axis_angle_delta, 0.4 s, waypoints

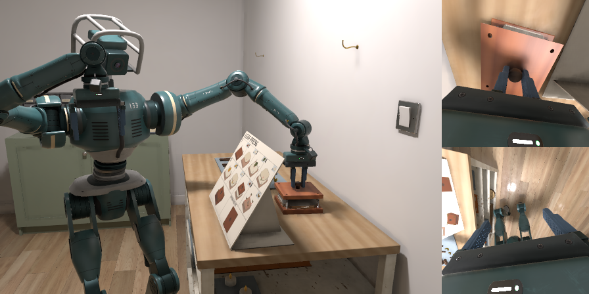R 397 -125 334, 0 0 -100, 0 -100 0, 110. L 470 557 84, 0 1 -100, -46 -89 -1, 27. Base. Camera 1360 -336 516, -83 51 -23, 53 85 0

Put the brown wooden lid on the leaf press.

right position: 0.0 0.0 0.0
left position: 0.9 -0.6 -0.1; gripper: 0.0
